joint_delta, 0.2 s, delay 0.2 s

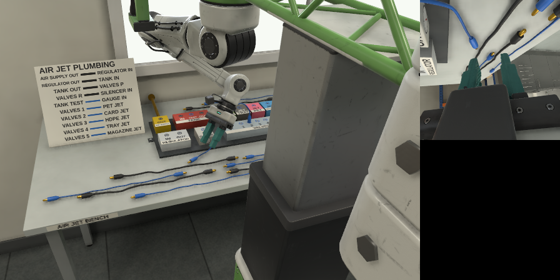R joints -22 84 136 123 -86 -84 -41, 475 -8 78, -31 56 -77, -88 -48 0, 32. Torso joints 485. Base. Camera -425 304 755, 77 -27 -57, -32 -95 2

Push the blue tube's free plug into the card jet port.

R446475520472554457559500 B500500500
